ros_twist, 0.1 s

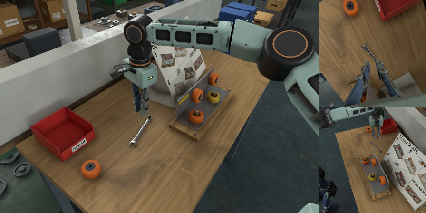R 592 -316 121, 0 0 -100, 85 -53 0, 21. Camera 408 220 615, 16 -74 -65, -97 -25 5

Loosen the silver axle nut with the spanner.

twist: {linear: {x: -0.002, y: -0.010, z: -0.008}, angular: {x: -0.02, y: 0.02, z: -0.73}}
gripper: {position: 0.021}
